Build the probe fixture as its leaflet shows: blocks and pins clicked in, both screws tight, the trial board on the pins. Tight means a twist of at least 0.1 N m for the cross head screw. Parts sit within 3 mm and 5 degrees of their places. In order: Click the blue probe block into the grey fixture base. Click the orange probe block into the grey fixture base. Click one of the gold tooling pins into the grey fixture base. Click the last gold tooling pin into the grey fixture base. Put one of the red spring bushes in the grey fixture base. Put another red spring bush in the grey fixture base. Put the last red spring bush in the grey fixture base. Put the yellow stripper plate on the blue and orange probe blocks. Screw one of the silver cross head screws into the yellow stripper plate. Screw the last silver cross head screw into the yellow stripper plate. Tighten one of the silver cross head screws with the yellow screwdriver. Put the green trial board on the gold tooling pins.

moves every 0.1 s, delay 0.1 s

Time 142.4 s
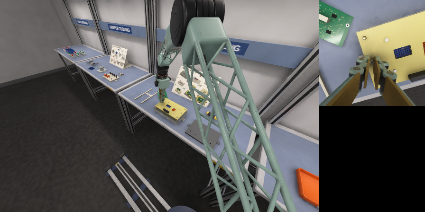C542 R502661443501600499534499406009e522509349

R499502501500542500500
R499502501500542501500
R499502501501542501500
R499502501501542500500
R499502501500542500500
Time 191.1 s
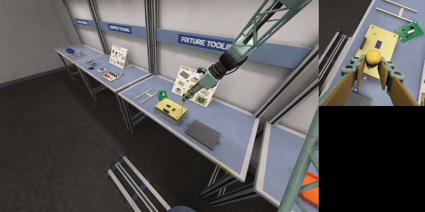C542 R546619405454585525544498590032e568464302

hold
R502490501
R506482501499500500500
R514488501492498498500
R522506504485496497500
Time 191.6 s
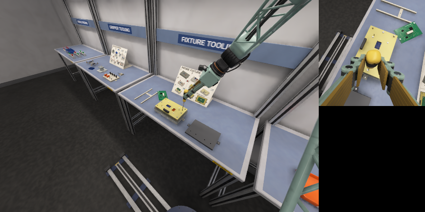C542 R548614406454586524544499590032e568463301

R530524506480494496500
R536533506478494494500
R539538505478496490500
R540539505477497486500
R539538505478498483500
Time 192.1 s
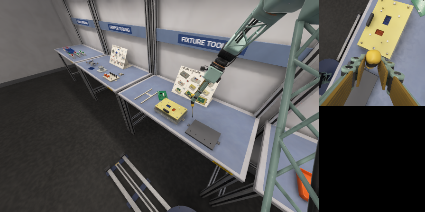C542 R565627408463592488538527588032e574479322

R538537506479499479500
R537536505481499477500
R537535506483499475500
R536535505485500474500
R534533505488500472500
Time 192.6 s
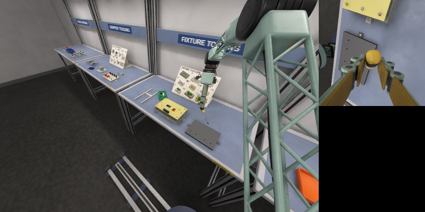C542 R585645411495590456551540576032e573505347

R533531504490500471500
R533530505491500470500
R532530506493500470500
R530529505495500469500
R527526504498499469500
